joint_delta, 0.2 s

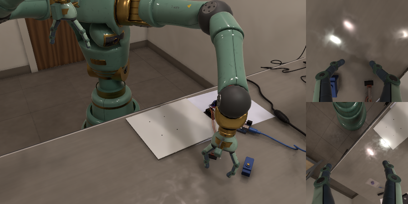R joints 108 3 -65 88 100 -115 0, 350 70 271, 0 0 -100, 0 100 0, 83, tips 0 -49 96, 0 49 97. L joints -57 119 31 63 125 -55 60, 446 462 43, 17 -5 -98, -26 -96 0, 41, tips 0 27 97, 0 -26 97. Torso joints 271. Camera 924 442 536, -80 -23 -56, -27 96 0

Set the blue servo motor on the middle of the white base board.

L558474487507478458493501t500500500i500500500
